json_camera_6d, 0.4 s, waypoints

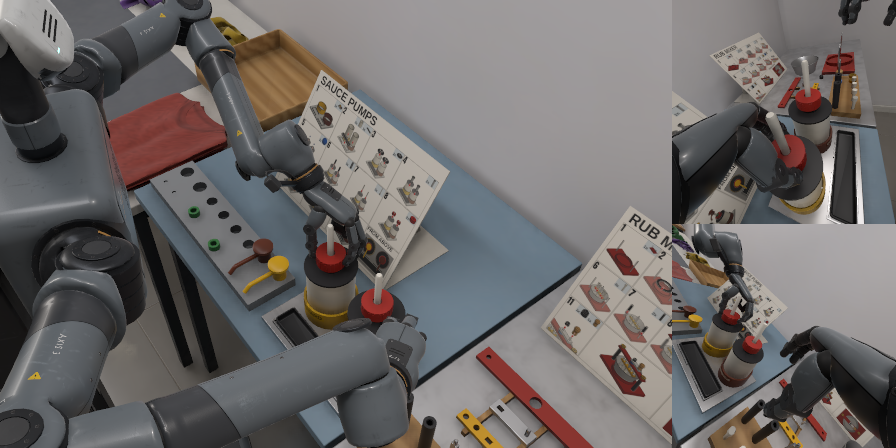R 73 199 934, 3 45 89, 41 -82 40, 73, tips 16 2 123, 28 91 125, 6 91 124, -13 40 66. L -7 56 1209, -8 90 43, -97 -16 17, 47, tips 19 -12 124, 26 -76 124, 6 -75 123, -13 -42 57. Base. Camera 1967, 0 -68 -74
{"right": {"position": [0.073, 0.199, 0.934], "rotation": [-0.914, -0.347, 0.211, 0.405, -0.822, 0.401], "gripper": 0.073, "thumb": [0.016, 0.002, 0.123], "index": [0.028, 0.091, 0.125], "middle": [0.006, 0.091, 0.124], "ring": [-0.013, 0.040, 0.066]}, "left": {"position": [-0.007, 0.056, 1.209], "rotation": [-0.223, 0.407, -0.886, -0.972, -0.165, 0.169], "gripper": 0.047, "thumb": [0.019, -0.012, 0.124], "index": [0.026, -0.076, 0.124], "middle": [0.006, -0.075, 0.123], "ring": [-0.013, -0.042, 0.057]}, "base": [0.000, 0.000, 0.000]}

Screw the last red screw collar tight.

{"right": {"position": [0.076, 0.200, 0.935], "rotation": [-0.914, -0.349, 0.210, 0.405, -0.821, 0.402], "gripper": 0.072, "thumb": [0.016, 0.002, 0.123], "index": [0.028, 0.091, 0.125], "middle": [0.006, 0.091, 0.124], "ring": [-0.013, 0.040, 0.066]}, "left": {"position": [-0.007, 0.065, 1.221], "rotation": [-0.318, 0.391, -0.864, -0.940, -0.248, 0.233], "gripper": 0.032, "thumb": [0.020, -0.052, 0.112], "index": [0.024, -0.055, 0.120], "middle": [0.006, -0.056, 0.117], "ring": [-0.013, -0.042, 0.057]}, "base": [0.000, 0.000, 0.000]}
